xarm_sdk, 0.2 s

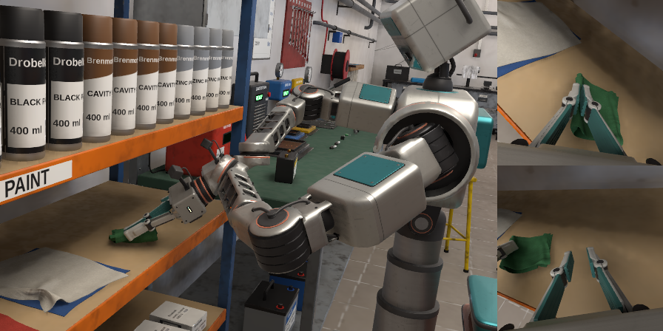R 673 163 976, 75 35 -56, 43 -90 0, 27. L 671 355 956, 75 35 -56, 52 -84 15, 3. Camera 71 1442 1424, 28 -93 -23, -95 -31 9
right.set_servo_cartesian([672.6, 163.2, 976.2, 179.8, -56.2, 25.5])
right.set_gripper_position(159)
left.set_servo_cartesian([671.4, 355.5, 955.7, 164.7, -54.3, 44.0])
left.set_gripper_position(17)

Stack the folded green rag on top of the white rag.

right.set_servo_cartesian([672.3, 163.2, 976.1, 179.8, -56.2, 25.4])
left.set_servo_cartesian([660.4, 378.5, 975.4, 153.5, -53.9, 45.4])
left.set_gripper_position(2)
